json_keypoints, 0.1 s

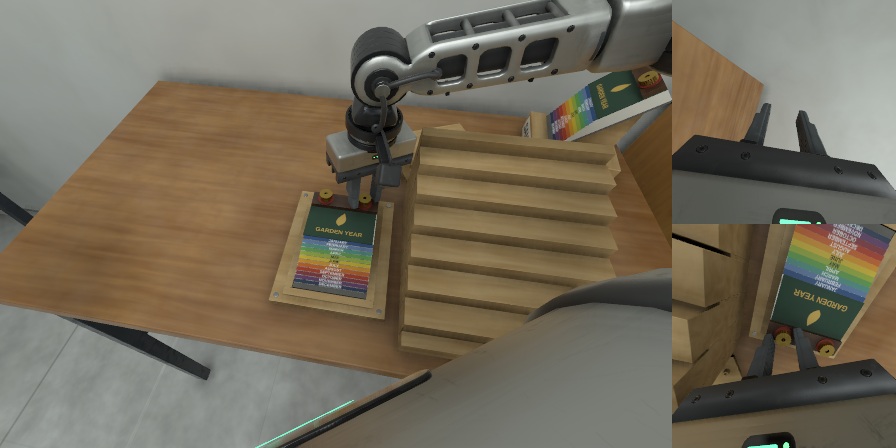R 385 -195 65, 0 0 -100, 3 100 0, 28. L 568 278 194, 96 -15 -23, 23 -4 97, 36. Base. Head -23 55. Camera 107 -28 445, 53 -22 -82, -39 -92 0
{"right": {"points": [384.7, -195.1, 184.5, 384.2, -218.7, 64.5, 385.8, -171.0, 64.6]}, "left": {"points": [452.3, 296.3, 221.6, 574.1, 277.4, 221.7, 561.4, 279.6, 166.8]}, "base": [0.0, 0.0, 0.000], "head": [-0.398, 0.958]}

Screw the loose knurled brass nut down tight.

{"right": {"points": [384.6, -195.1, 184.5, 384.3, -211.6, 64.5, 385.4, -178.1, 64.6]}, "base": [-0.1, 0.0, 0.000]}
